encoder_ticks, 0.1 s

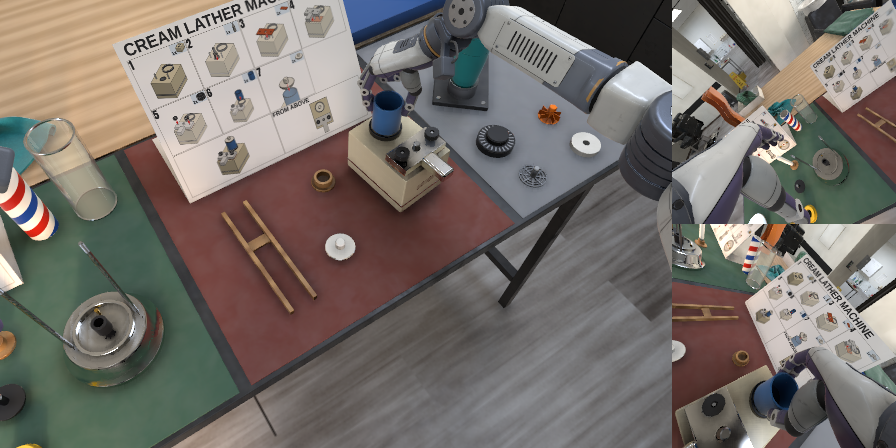R joints 88 42 -92 47 115 -57 -40, 727 -348 157, -1 2 -100, 79 61 1, 44, tips 15 17 124, 24 76 125, 6 75 125, -10 43 56, -22 41 51. L joints 96 47 -57 101 71 -102 46, 564 233 409, 0 0 -100, -100 0 0, 96, tips 15 12 123, 21 -106 124, 4 -106 125, -13 -107 122, -28 -104 102. Torso joints 682. Camera 227 82 794, 45 -29 -84, -54 -84 0
3049,2525,1004,2584,3359,1400,1590,44,15,17,124,24,76,125,6,75,125,-10,43,56,-22,41,51,3137,2580,1400,3199,2855,882,2574,96,15,12,123,21,-106,124,4,-106,125,-13,-107,122,-28,-104,102,682

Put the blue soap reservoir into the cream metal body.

3046,2524,1005,2582,3359,1401,1588,29,19,53,113,22,56,121,6,58,120,-10,43,56,-21,41,52,3137,2580,1400,3199,2855,882,2574,96,15,12,123,21,-106,124,4,-106,125,-13,-107,122,-28,-104,102,682
